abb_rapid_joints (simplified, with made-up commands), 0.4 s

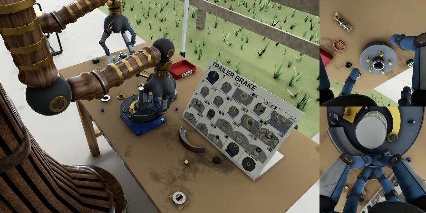R joints 4 -5 -12 98 1 -96 26, 477 -173 101, -6 2 -100, 95 -32 -6, 13, tips 0 -16 178, 13 -2 177, -2 16 178, -15 2 177. L joints 2 -1 -2 107 0 -106 1, 526 233 197, 0 0 -100, -100 1 0, 113, tips 0 66 179, 146 0 158, 0 -66 179, -144 0 159. Torso joints 675. Base. Camera 22 -794 797, 45 60 -66, 81 -59 0
T_ROB_R: MoveAbsJ [4.1,-5.2,-11.6,97.8,0.6,-95.7,26.0], v10, fine, tool0;
T_ROB_R: g_MoveTo 12.7;
T_ROB_R: Set_thumb [0.0,-16.4,178.0];
T_ROB_R: Set_index [13.0,-2.2,177.0];
T_ROB_R: Set_middle [-2.2,15.9,178.0];
T_ROB_R: Set_ring [-15.3,1.7,177.1];
T_ROB_L: MoveAbsJ [1.6,-0.8,-2.5,106.9,0.1,-105.7,0.6], v10, fine, tool0;
T_ROB_L: g_MoveTo 112.9;
T_ROB_L: Set_thumb [0.0,66.3,179.0];
T_ROB_L: Set_index [145.7,0.0,157.6];
T_ROB_L: Set_middle [0.5,-66.2,178.7];
T_ROB_L: Set_ring [-144.0,0.0,159.4];
Set_torso [675.2];
Set_base [0.0,0.0,0.0];

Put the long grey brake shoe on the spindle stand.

T_ROB_R: g_MoveTo 19.5;
T_ROB_R: Set_thumb [0.0,-19.7,178.2];
T_ROB_R: Set_index [19.8,-0.3,178.2];
T_ROB_R: Set_middle [-0.6,19.8,178.2];
T_ROB_R: Set_ring [-19.0,0.7,178.4];
T_ROB_L: g_MoveTo 113.5;
T_ROB_L: Set_thumb [0.0,66.0,179.0];
T_ROB_L: Set_index [145.4,0.0,157.6];
T_ROB_L: Set_middle [0.4,-65.8,178.8];
T_ROB_L: Set_ring [-146.5,0.0,157.0];
Set_base [0.0,-0.1,0.0];
